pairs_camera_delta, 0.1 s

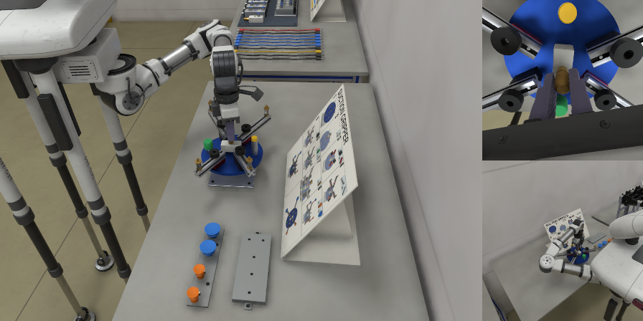R -31 -76 1153, 5 77 64, 17 62 -76, 17. Base. Camera 820, -5 -77 -63

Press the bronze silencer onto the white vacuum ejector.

position x=-1 y=+3 z=+1 rotation rx=-0.2 ry=+0.0 rz=+0.1 grip=-17 | base forward=+0 left=+0 turn_left=+0.0
